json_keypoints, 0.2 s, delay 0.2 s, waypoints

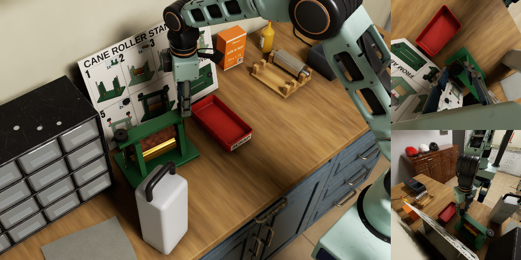R 593 76 1004, 0 0 -100, -84 55 0, 46. Base. Camera -9 615 1876, 45 -44 -77, -68 -73 1
{"arm": {"points": [592.9, 76.0, 1123.8, 620.7, 57.9, 1003.8, 565.2, 94.2, 1003.8]}, "base": [0.0, 0.0, 0.000]}

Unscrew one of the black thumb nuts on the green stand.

{"arm": {"points": [592.9, 76.1, 1123.8, 603.6, 69.2, 1003.8, 582.3, 82.9, 1003.8]}, "base": [-0.3, 0.4, 0.000]}
